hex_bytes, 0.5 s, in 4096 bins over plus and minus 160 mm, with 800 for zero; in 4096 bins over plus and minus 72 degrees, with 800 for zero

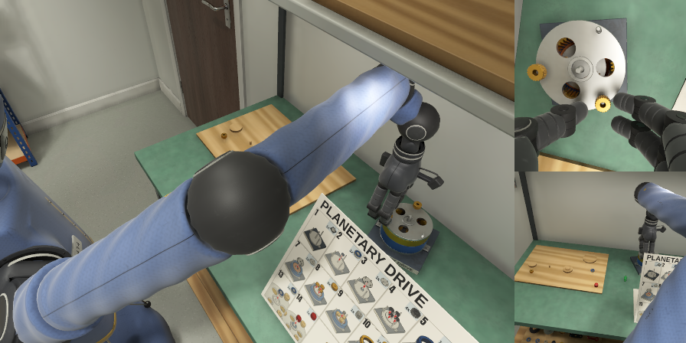R 302 728 592, 0 100 0, -70 0 -72, 28, tips 0 -26 176, 15 25 178, -15 25 178. Base. Camera 844, -1 71 71, 100 2 0

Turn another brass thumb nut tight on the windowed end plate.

7FF8568017F8805237D06800800800800800800800800800800800800
